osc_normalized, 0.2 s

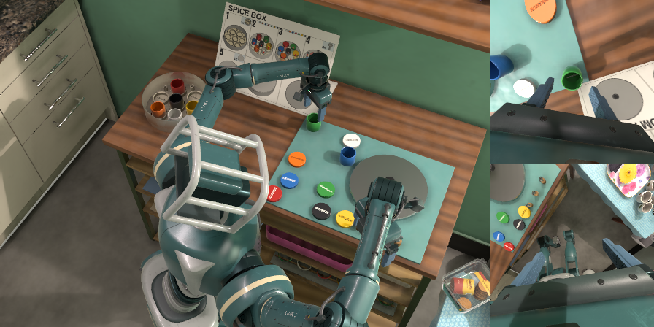R 351 -226 1132, 0 0 -100, 0 -100 0, 110. L 542 359 898, -1 1 -100, -8 100 1, 68. Base. Camera -147 -690 2348, 22 54 -81, 90 -43 -4

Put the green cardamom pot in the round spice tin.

[0.000, 0.000, 0.000, 0.000, 0.000, 0.000, -1.00, 0.022, -0.010, -0.067, 0.000, 0.000, 0.000, -0.23, 0.000, 0.000, 0.000]
